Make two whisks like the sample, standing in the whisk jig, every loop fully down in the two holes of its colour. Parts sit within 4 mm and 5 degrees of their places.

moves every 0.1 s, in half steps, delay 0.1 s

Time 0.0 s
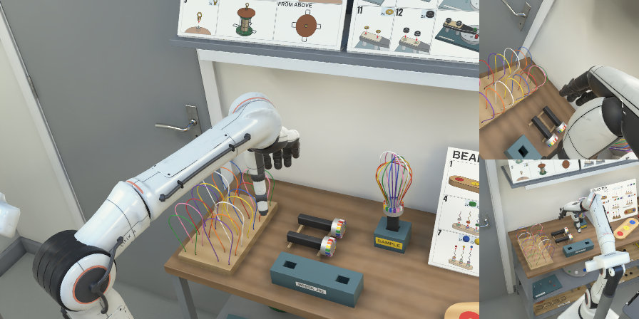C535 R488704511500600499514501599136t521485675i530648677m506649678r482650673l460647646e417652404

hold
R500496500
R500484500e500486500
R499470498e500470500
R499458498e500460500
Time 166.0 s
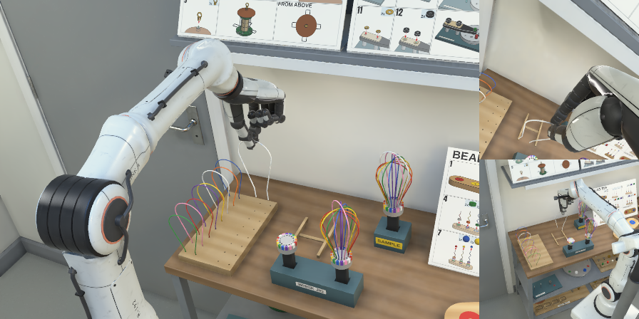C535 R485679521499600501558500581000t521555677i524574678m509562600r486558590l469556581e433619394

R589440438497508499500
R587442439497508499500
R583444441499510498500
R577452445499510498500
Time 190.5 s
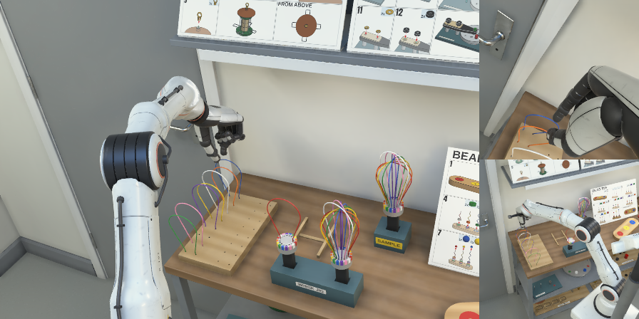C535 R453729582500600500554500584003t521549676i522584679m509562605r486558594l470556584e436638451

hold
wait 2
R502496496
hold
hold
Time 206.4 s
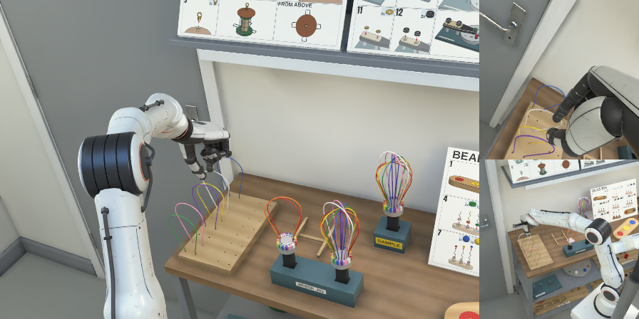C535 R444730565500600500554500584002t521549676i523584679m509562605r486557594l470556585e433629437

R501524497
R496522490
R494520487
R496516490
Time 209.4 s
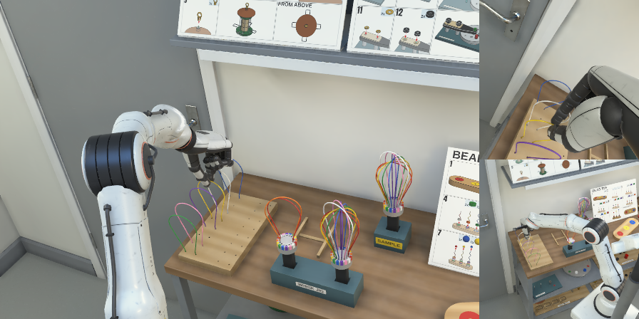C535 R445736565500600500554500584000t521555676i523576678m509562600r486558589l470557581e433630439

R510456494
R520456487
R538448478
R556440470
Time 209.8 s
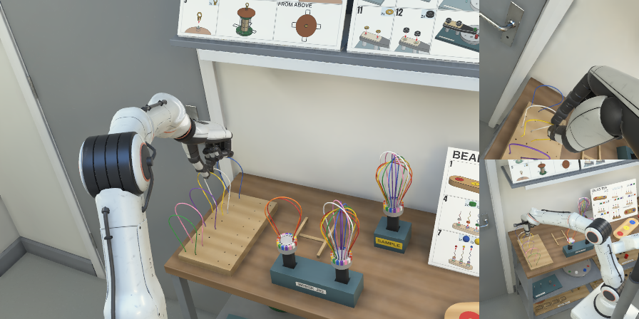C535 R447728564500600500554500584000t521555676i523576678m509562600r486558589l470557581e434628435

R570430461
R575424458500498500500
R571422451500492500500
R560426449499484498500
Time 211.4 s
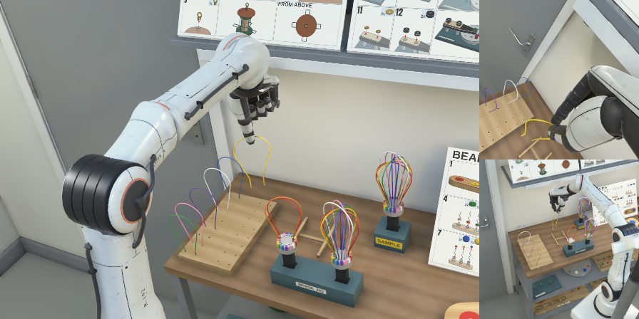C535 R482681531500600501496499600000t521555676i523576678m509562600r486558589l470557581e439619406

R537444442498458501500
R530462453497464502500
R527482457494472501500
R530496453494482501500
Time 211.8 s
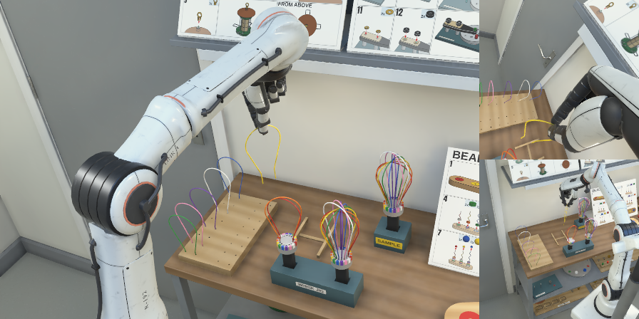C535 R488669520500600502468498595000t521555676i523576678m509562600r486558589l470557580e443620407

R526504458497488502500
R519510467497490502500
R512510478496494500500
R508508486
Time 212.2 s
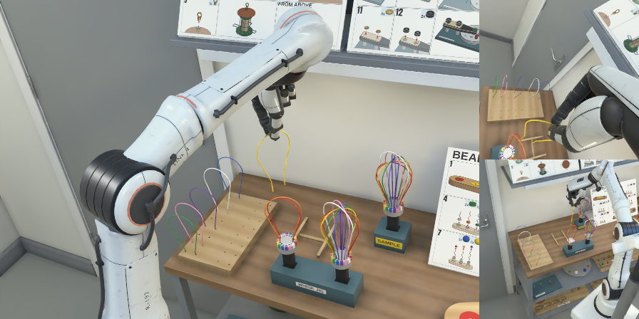C535 R495668510499600502454498589000t521555676i523576678m509562600r486558589l470557581e445620407

R503504493497498499500
hold
R499500498
R499498498498500501500
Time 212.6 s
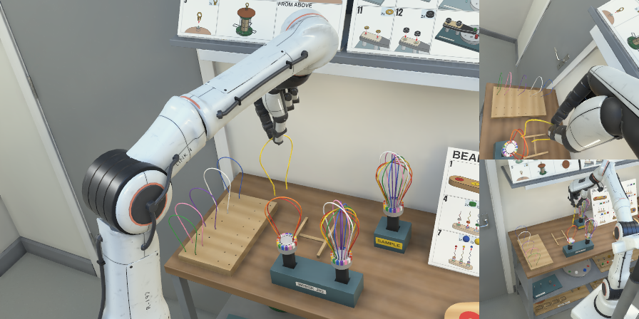C535 R496669509500600501453499588000t521555676i523576678m509562600r486558589l470557581e445620408

R499498498
hold
hold
hold
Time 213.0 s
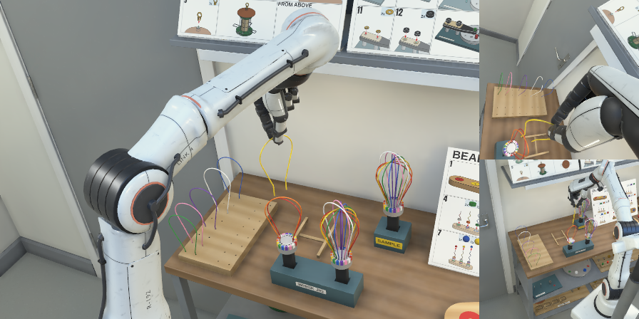C535 R496669509499600500453500588000t521555676i523576678m509562600r486558589l470557581e446620408

hold
hold
R496500498
hold
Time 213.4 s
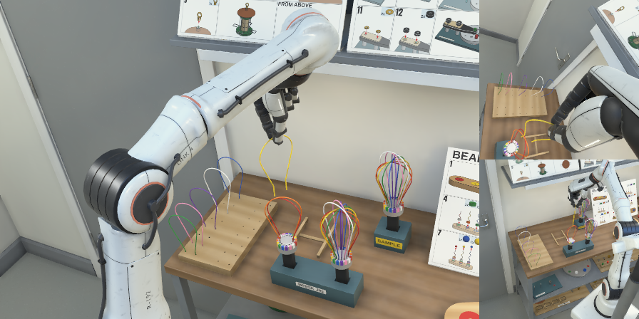C535 R496669509499600500453500588000t521555676i523576678m509562600r486558589l470557581e446620408

R499498498
hold
hold
R498502501t501503499m500500499l500500499
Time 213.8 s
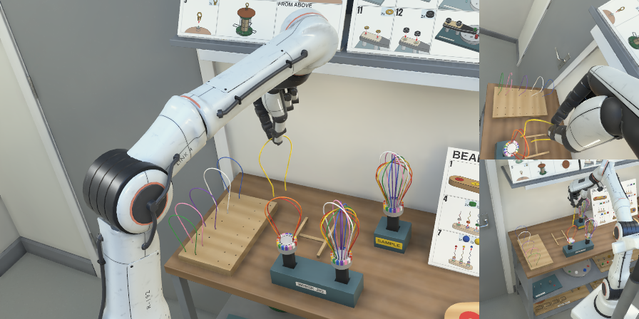C535 R495669508499600500453500588000t521555676i523576678m509562600r486558589l470557581e445620408

R498506504499500498500i500497499m500500498r500500499
R498508504498498497500m500500498r500500498l500500498
R498508504m500500498
R498506504499500498500r500501498
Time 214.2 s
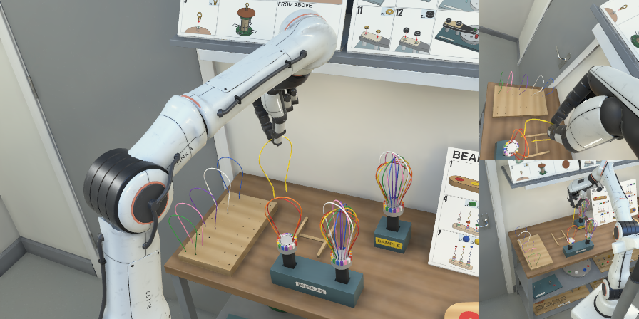C535 R495671509500600499452501588000t522555676i523576678m509562599r486558588l470557579e446620408

R498508504499500498500
R499514503
R500522500
R499524498
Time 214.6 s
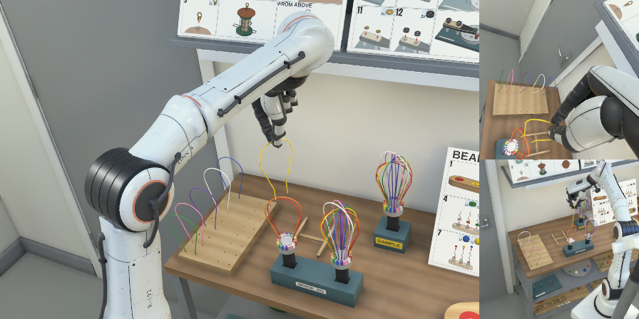C535 R495673510501600498452503588000t522555676i523576678m509562598r486559586l469557578e446620409

R498526497
R500534496502506499500
R500548496502512499500
R500558496500520500500
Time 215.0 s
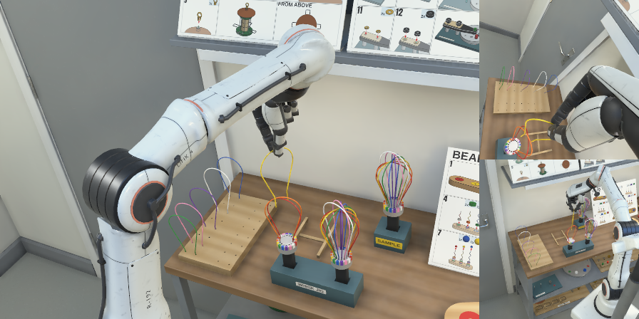C535 R495680510502600498453502588000t522555676i523576678m509562598r486559586l469557578e445620408

R500564493500526500500
R499564491502528499500
R499560494502526499500
R498550497502518499500
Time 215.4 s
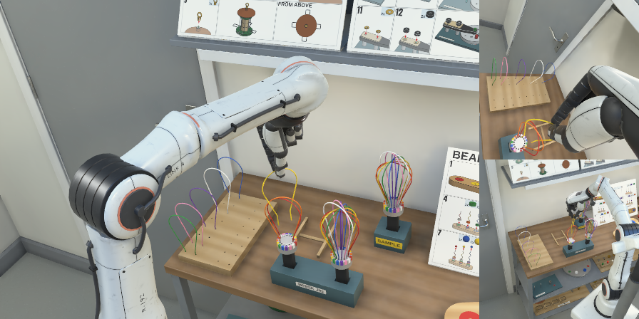C535 R495694509501600497469503595000t522555676i523576678m509562598r486559586l469557578e441619404

R501540497
R501526497
R499516498
R499506498
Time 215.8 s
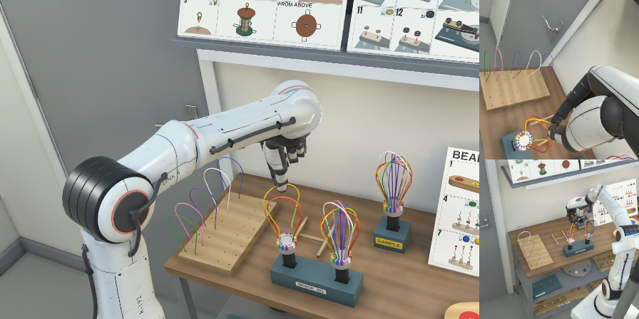C535 R495703509501600498477503597000t522555676i523576678m509562598r486559586l469557578e440619403

hold
hold
R499500498500502500500
hold
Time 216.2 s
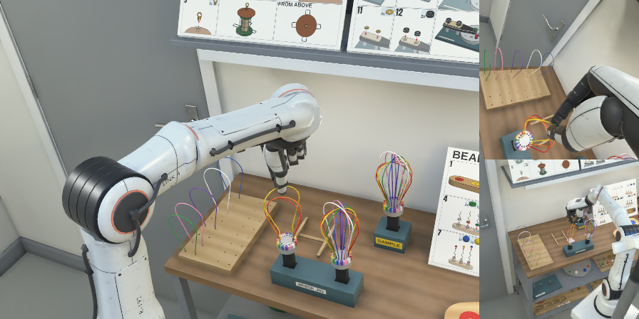C535 R495704509501600498477502597000t522555676i523576678m509562598r486559586l469557578e440619403

hold
hold
hold
hold
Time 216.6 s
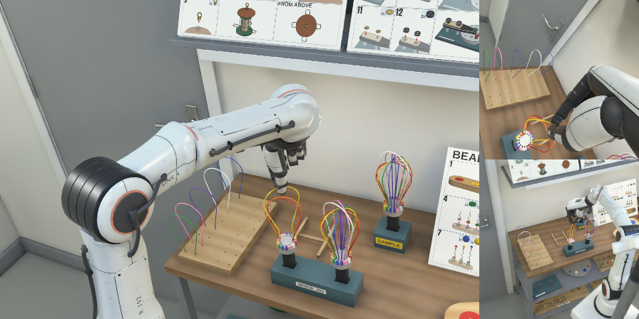C535 R495704509501600498478502597000t522555676i523576678m509562598r486559586l469557578e440619402

hold
R499502498
R499504498
R499504498
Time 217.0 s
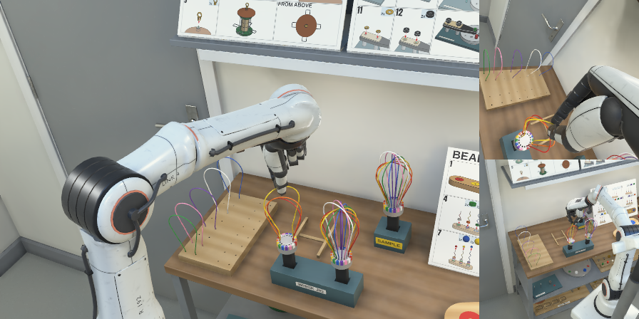C535 R495704509501600498478502597000t522555676i523576678m509562598r486559586l469557578e440619402

R499502498
R498502497
R499504498
R499504498
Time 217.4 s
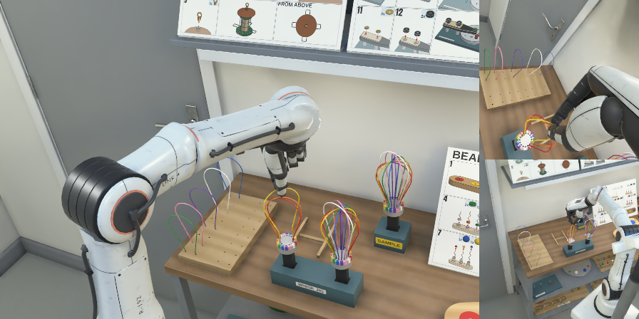C535 R495705508501600498478502597000t522555676i523576678m509562598r486559586l469557578e440619402

R499506498
R499506498
R500506500
R500506500
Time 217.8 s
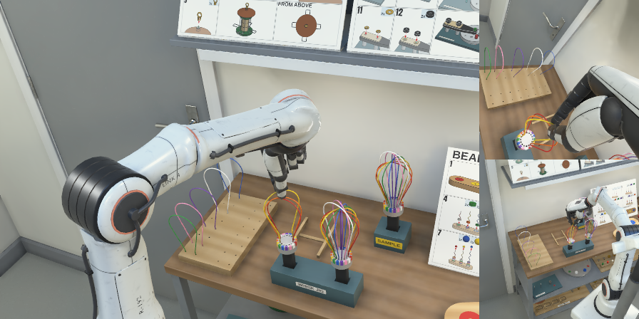C535 R495707508501600498478502597000t522555676i523576678m509562598r486559586l469557578e440619402

R498508501
R498508501t500502499m500500499
R498508501t500501500i500499500m500500499
R498506501t500499500i500501500m500500501
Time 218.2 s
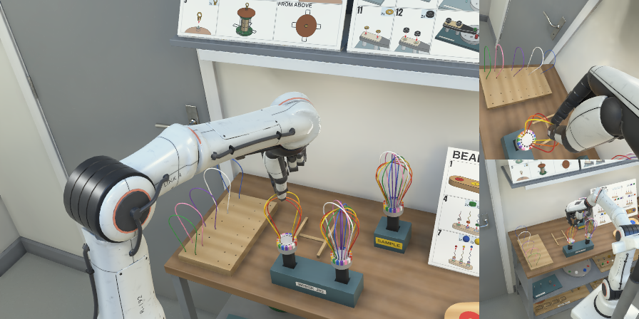C535 R495709509501600498478502597000t522555676i523576678m509562597r486559586l469557578e440619403

R498504501t500499500i500502500m500500501
R500502500t500498500i500502500
Rt500497500i499503500
R499500498t500496500i499506500m500500502r500499502l500500502
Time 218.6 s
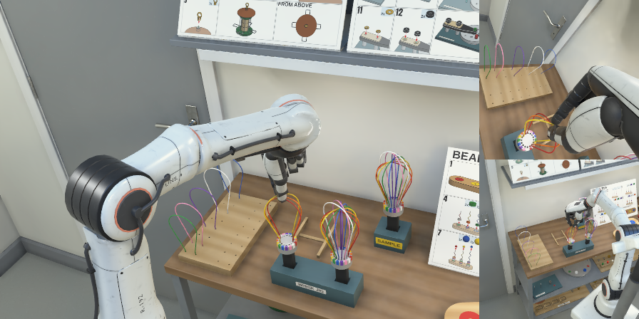C535 R494710509501600498478502597000t522554676i523577678m509562598r486559586l469557578e441619404

R499500498m500500503r500498504
Rm500500503r500498504l500500502
Rm500500503r500500503l500500502
R499494498m500500503r500500503l500500502
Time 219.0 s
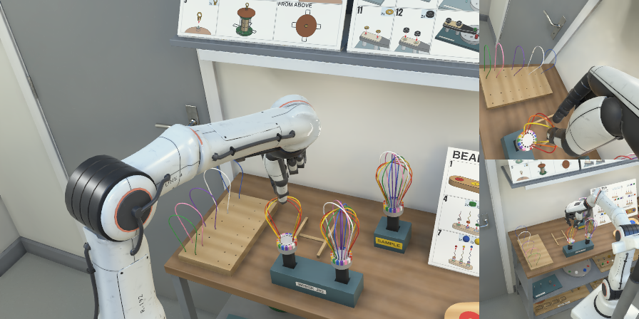C535 R494710509501600498478502597001t521550676i523582678m509562601r486557589l469556580e441619403

R496474500i500501500m500500503l501500502
R484458505500502500500r499500502l501500502
R448464516500516500500
R420480526500528500500m500500501r500500501l500499501
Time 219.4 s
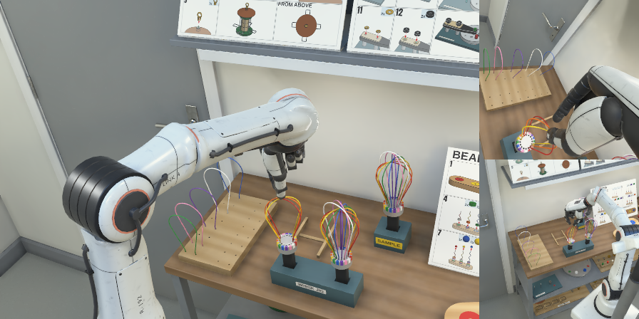C535 R493705510501600498478502598002t521550676i523583678m509562605r486557593l470556583e439619402

R420496524502528499500l500499501
R436506519502522499500
R443512519503520501500
R443514519503520501500
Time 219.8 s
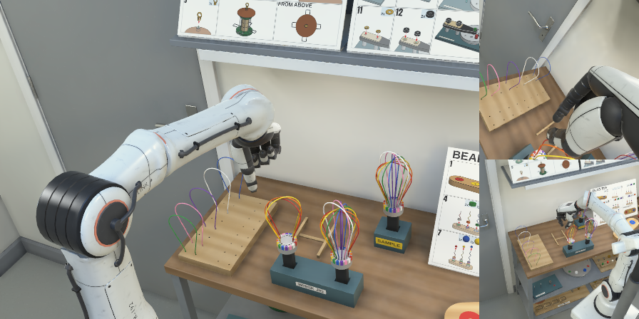C535 R478704515501600497498503600002t522550676i523584678m509562605r486557594l469555584e433619395

R445518518503520501500
R445524518503520501500
R447528517503520501500
R447528517503520501500
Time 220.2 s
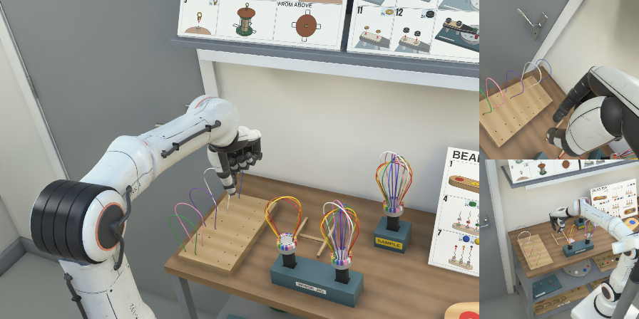C535 R465708519500600498514502599002t522550676i523584678m509562605r486557594l469555584e432619392

R447528517502520499500
R447530517500520500500
R447528517501520502500
R447528517501520502500
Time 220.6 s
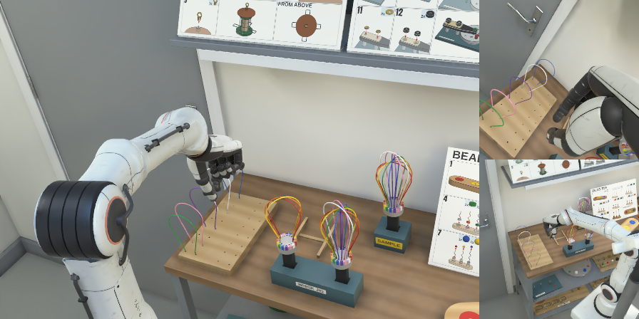C535 R454715523501600499529501596002t522550676i523584678m509562605r486557594l469555584e433619393

R450526517503520501500
R451526516503520501500
R455526514501518502500
R455526514501518502500
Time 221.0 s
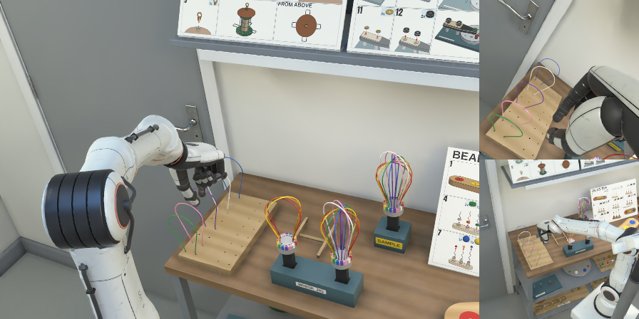C535 R444720527501600500541500591002t522550676i523584678m509562605r486557594l469555584e433619399

R455524514500516500500
R456526513500512500500
R461526513
R467522511
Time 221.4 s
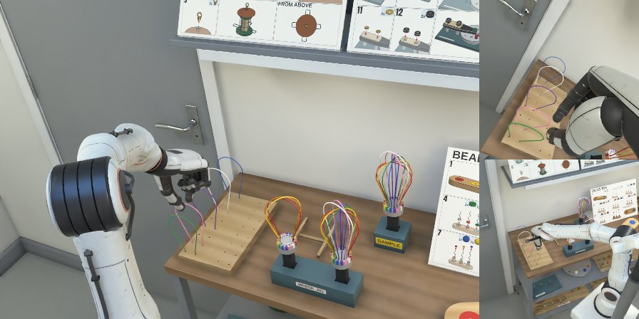C535 R432727531501600500554500584002t522550676i523584678m509562605r486557594l469555584e432619406

R483510506501500502500
R496502500
hold
hold
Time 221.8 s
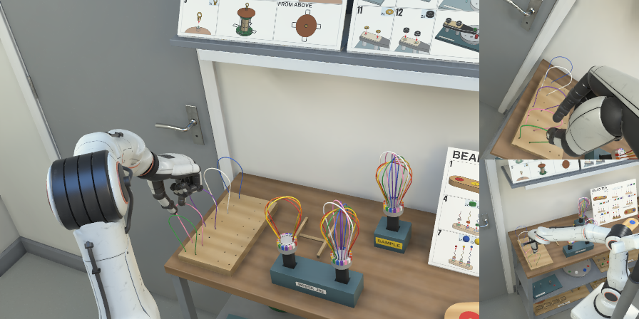C535 R428730532500600500554500584002t522550676i523584678m509562605r486557594l469555584e431620410

hold
R501498497
hold
R502498496
R503498498
hold
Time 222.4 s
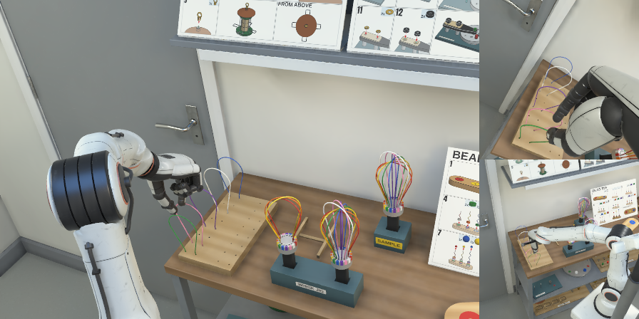C535 R428730532500600500554500584002t522550676i523584678m509562605r486557594l469555584e431620410

hold
R501500497
R500510496
R499522494
R499530494
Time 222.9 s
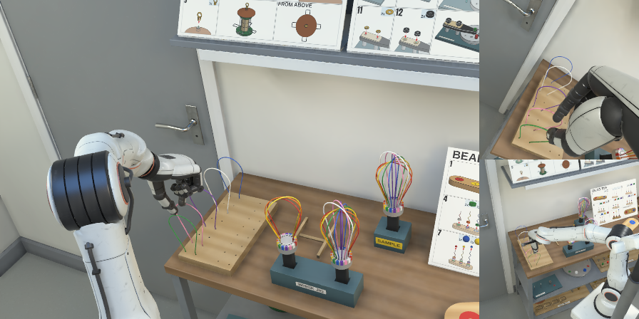C535 R428731532500600500554500584002t522550676i523584678m509562605r486557594l469555584e431620410

R500528496
R501520497
R501516497
hold
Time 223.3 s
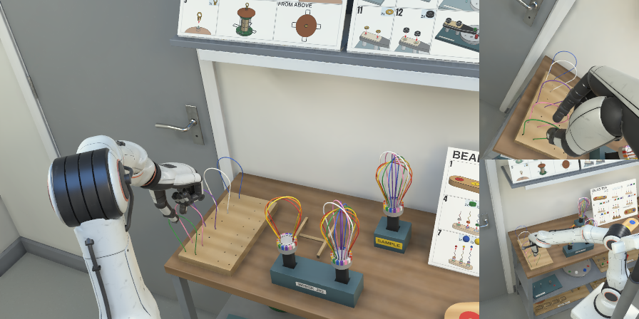C535 R427736531500600500554500584002t522550676i523584678m509562605r486557594l469555584e430620412

hold
hold
Rt500502500i500498500
Rt500504500i500496500
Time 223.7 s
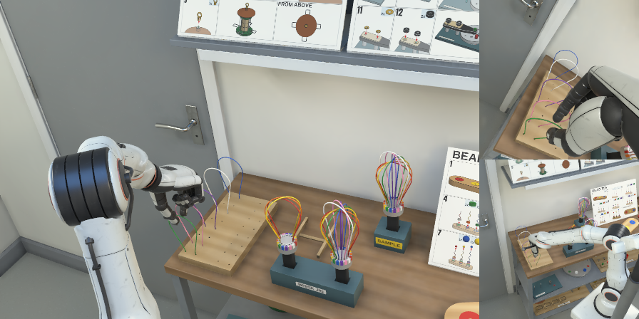C535 R427738531500600500554500584002t522550676i523584678m509562605r486557594l469555584e430620413

Ri500496500
Rt500504500i501496500
Rt500503500i501495500
Rt500503500
